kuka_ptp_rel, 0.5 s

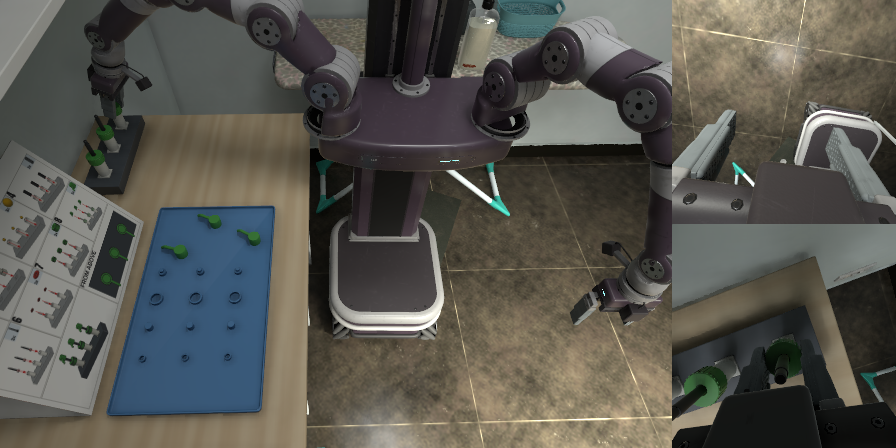R joints 103 42 17 69 3 34 -8, -56 -750 892, -5 -32 -95, -99 13 0, 34. L joints 26 39 33 78 1 31 -27, 451 371 777, 0 0 -100, 0 -100 0, 94. Torso joints 650. Base. Camera 839 -182 1633, -59 0 -81, -1 100 1

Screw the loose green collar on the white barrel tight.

R: PTP_REL {A1 -4.99, A2 2.48, A3 -0.65, A4 -4.03, A5 -19.56, A6 6.73, A7 53.86}
R: GRIP(28.1)
L: PTP_REL {A1 0.04, A2 0.05, A3 -0.01, A4 -0.04, A5 0.03, A6 0.01, A7 -0.07}
